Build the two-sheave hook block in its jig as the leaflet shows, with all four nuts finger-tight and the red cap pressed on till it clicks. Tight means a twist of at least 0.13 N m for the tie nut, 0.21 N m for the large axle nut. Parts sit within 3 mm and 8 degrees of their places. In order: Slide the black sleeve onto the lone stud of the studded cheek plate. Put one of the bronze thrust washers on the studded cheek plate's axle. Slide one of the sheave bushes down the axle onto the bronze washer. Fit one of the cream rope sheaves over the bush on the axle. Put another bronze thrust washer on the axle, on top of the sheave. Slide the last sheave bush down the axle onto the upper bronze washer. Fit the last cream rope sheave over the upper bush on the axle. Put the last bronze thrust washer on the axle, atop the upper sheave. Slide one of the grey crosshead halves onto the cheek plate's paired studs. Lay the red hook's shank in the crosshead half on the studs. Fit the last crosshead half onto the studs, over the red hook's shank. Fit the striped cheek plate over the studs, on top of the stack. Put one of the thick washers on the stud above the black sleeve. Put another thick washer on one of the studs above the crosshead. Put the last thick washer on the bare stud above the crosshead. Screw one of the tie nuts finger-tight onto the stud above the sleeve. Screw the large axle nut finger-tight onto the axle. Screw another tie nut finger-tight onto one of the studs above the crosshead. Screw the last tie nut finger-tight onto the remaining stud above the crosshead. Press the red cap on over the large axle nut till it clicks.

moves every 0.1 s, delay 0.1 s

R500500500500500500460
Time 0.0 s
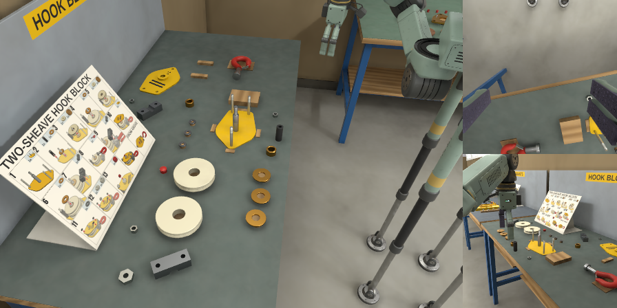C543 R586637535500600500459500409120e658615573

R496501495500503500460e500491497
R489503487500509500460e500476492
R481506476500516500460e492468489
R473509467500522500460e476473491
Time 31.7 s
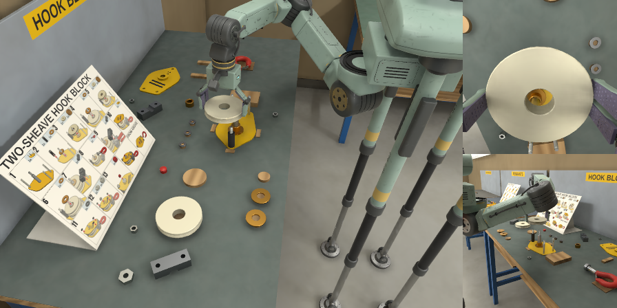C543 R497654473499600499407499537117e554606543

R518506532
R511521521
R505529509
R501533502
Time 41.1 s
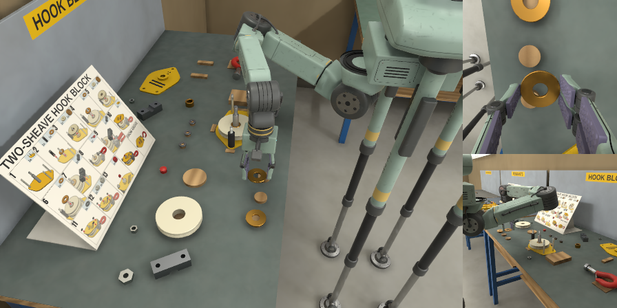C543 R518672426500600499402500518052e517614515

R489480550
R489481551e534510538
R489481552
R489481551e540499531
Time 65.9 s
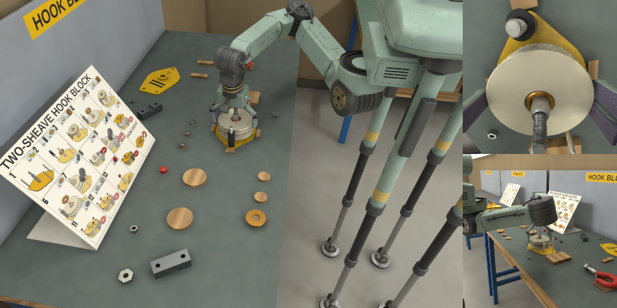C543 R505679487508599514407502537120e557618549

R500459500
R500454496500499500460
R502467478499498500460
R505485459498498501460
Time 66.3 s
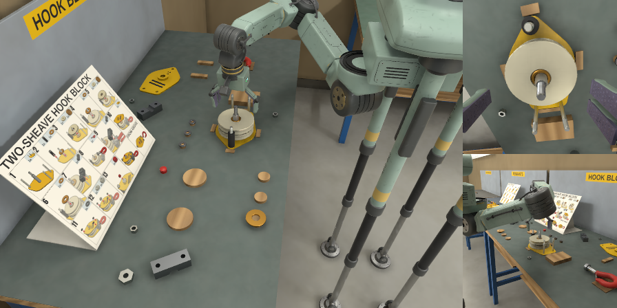C543 R505662486507599513407501537117e558611547

R507500448498497501460
R507506446498497501464
R507509445497496501500
R507509445497496501500e463498473
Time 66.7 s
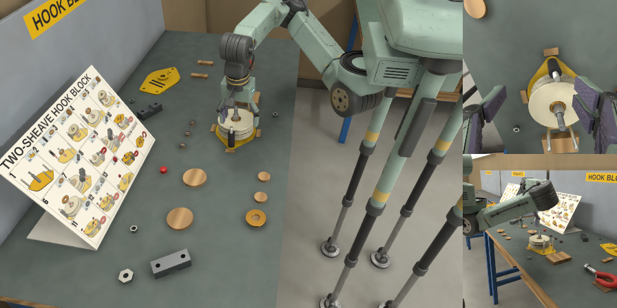C543 R508662464505599511406501533083e547606539

R507510444497497501500e456511471
R507510444497497501500e456513467
R507510445497497501500
R508509445497496501500
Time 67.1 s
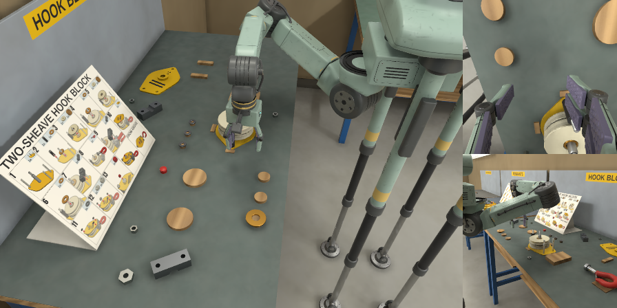C543 R511666441503600508404501528070e530608527

R507508446496496501500e467508459
R507509445496497501500e466516456
R507510445497497501500e470514454
R506509446497497501500
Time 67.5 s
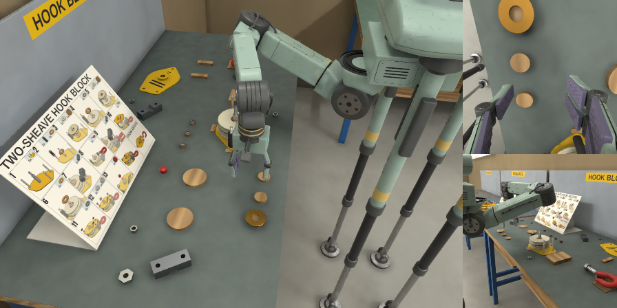C543 R514670418502600504403501523070e515610508

R507510447497497501500
R506512453497497501500
R504516468497498501500
R501518484
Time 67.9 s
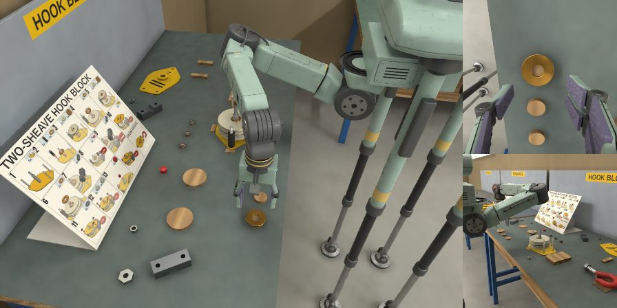C543 R517674397500600502402500519070e507612487

R500512495
R500504499
hold
hold
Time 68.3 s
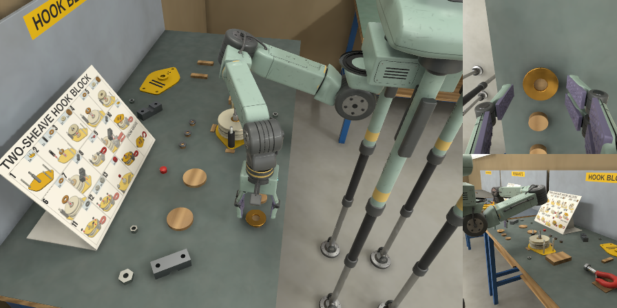C543 R517678394500600500402500519070e506614484

R499505500
R499510500500499500500
R500512500
R500510500
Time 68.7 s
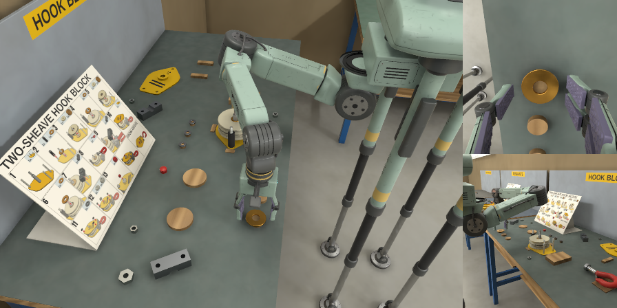C543 R517681394500600500402500518070e505615484

R500505500
R500502500
hold
R500500500500500500468
hold
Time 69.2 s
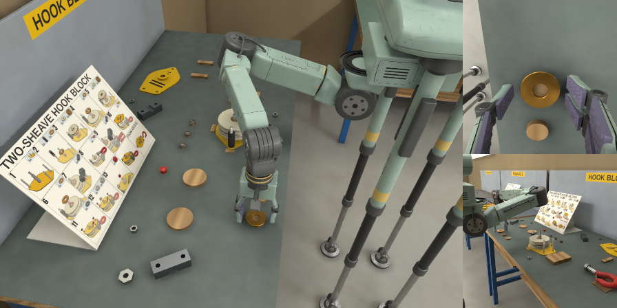C543 R517683394500600500402500518070e505617484

hold
hold
hold
hold
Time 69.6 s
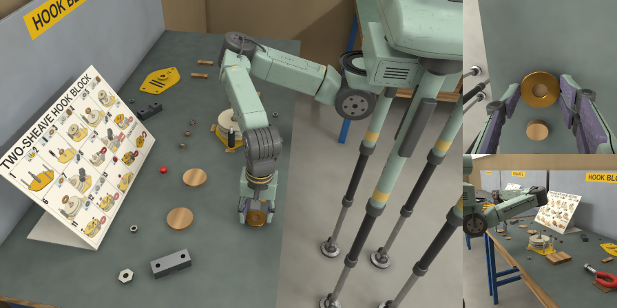C543 R517683394500600500402500518052e505617484

hold
hold
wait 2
R499489506
R498478513
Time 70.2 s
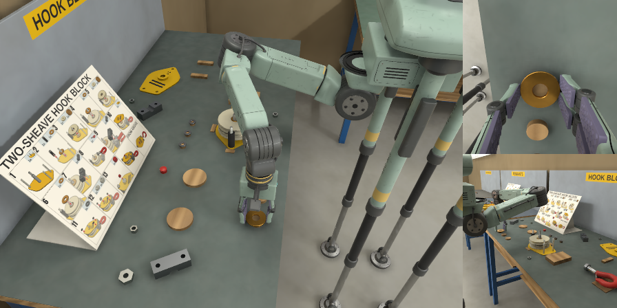C543 R517683394500600500402500518052e505617484

R497474530
R495479545
R493482553
R493483554
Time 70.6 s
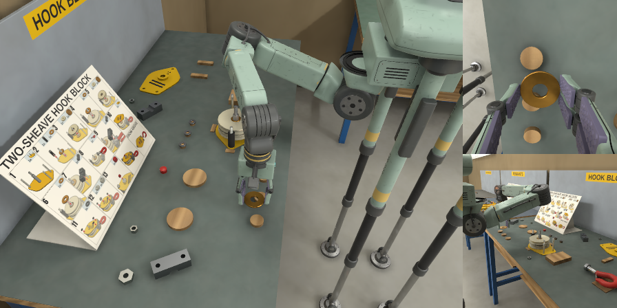C543 R515674406499600499402500518052e510613497

R493484554
R493484554e528507549
R493483554
R493483553
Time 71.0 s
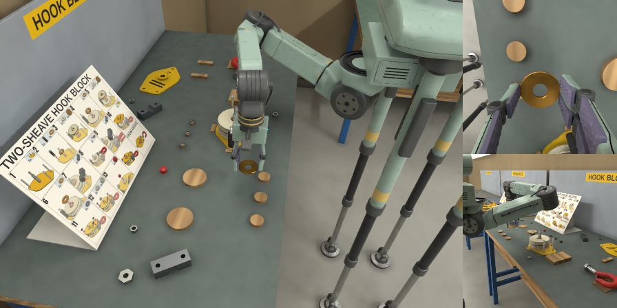C543 R512667429500600499402500518052e521614519

R493483555
R493484554e542498536
R493484554e546492532
R493483555e545495528
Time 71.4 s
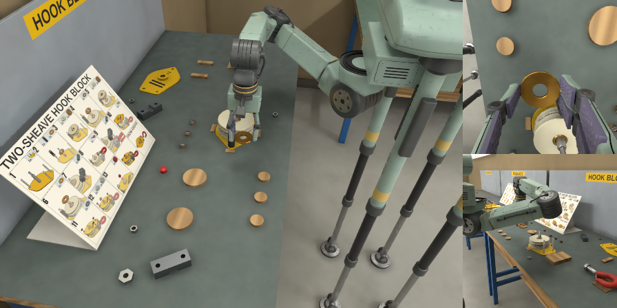C543 R509660452500600499402500518052e537616537

R493483554e546491523
R493485554e544493519
R494493550e541494515
R495504544e536496512
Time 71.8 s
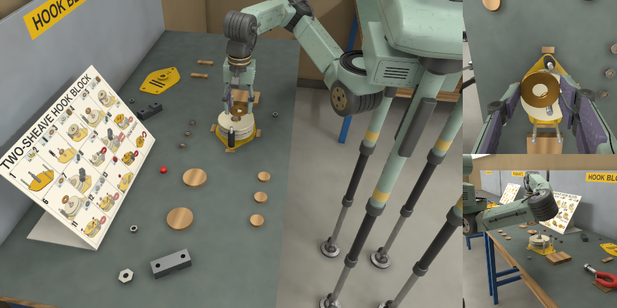C543 R506653475500600500402500518052e556613547

R496517528e521503508
R498527512e508512506
R499529502e501513504
R500524500
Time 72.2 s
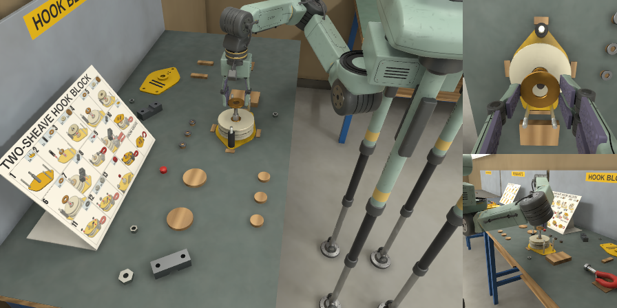C543 R505657488500600500402500518052e566615551

R500514499
hold
R500500500
hold
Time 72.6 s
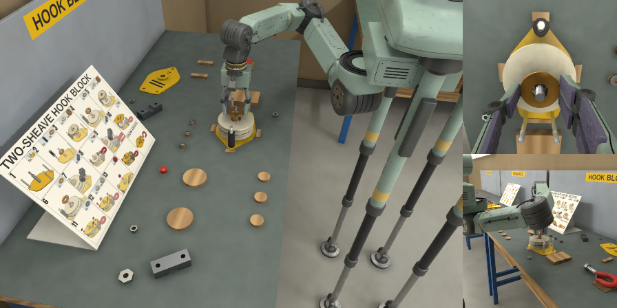C543 R505666488500600500402500518052e566618552

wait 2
R500501500
R500503500
R500505500
R501506499
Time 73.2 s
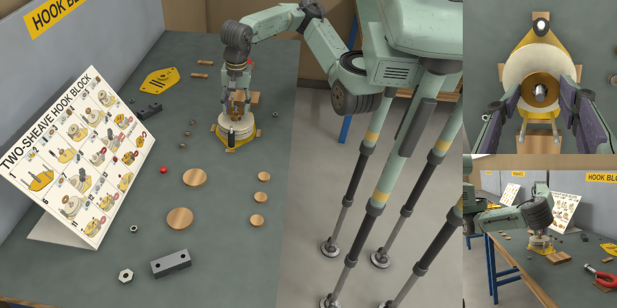C543 R505666488500600500402500518052e566618552

R501506499
R500505500
R500506500
R500506500
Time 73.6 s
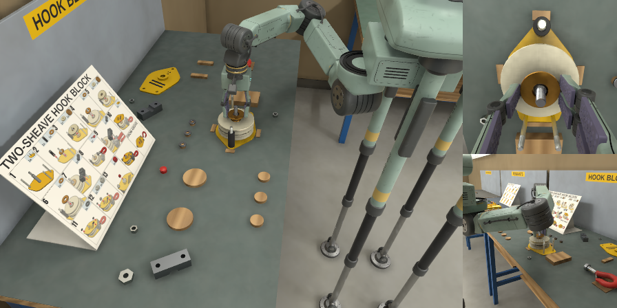C543 R505669487500600500402500518052e566620553

R500506500
R500505500
R500505500
hold
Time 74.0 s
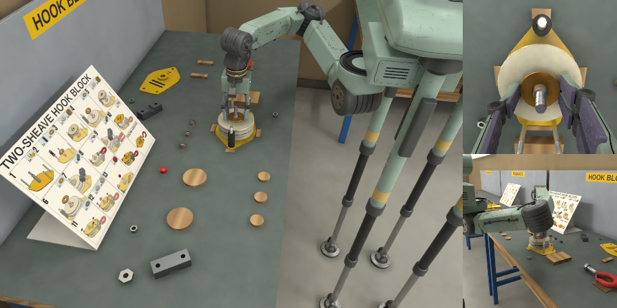C543 R505671487500600500402500518052e566621553

R500501500500500500514
R500500500500500500513
hold
hold
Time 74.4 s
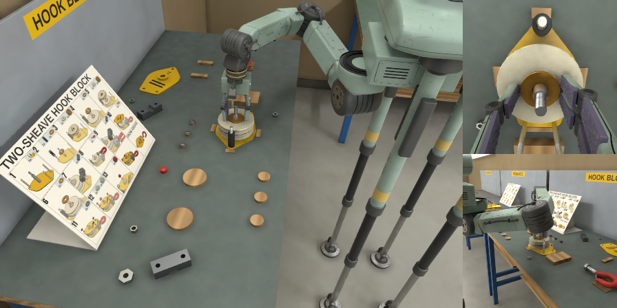C543 R505672487500600500402500518059e566621553

hold
hold
R500488500
R499475501
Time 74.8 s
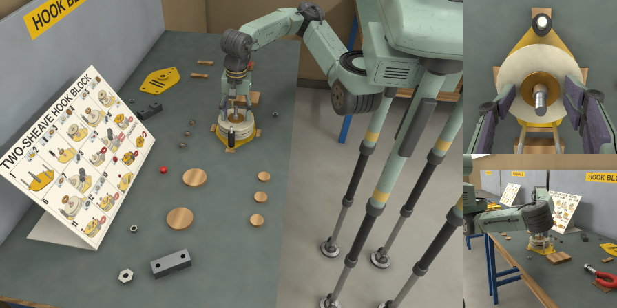C543 R505672487500600500402500518065e566621553

R496462502500498500500
R490460503500496500539
R475474508500491500500
R461495513500485500500
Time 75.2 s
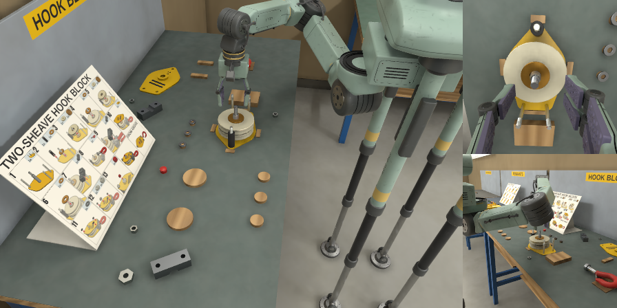C543 R502656489500600500401500513068e565615551

R453507516500482499500e477497491
R451509516500482500500e477494489
R450507516501482501500
R450508516500481501500
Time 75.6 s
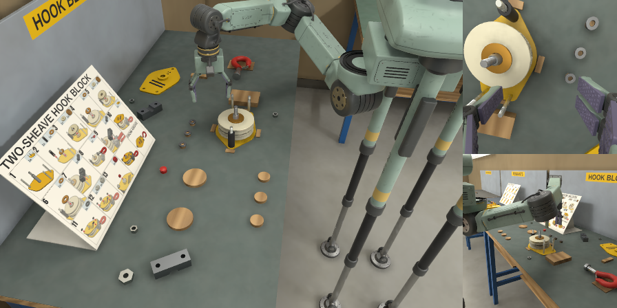C543 R482658495501600499401501488100e556614547

R450509517500481501500
R450509517501481501500
R450508517501482501500
R451508517501482501500
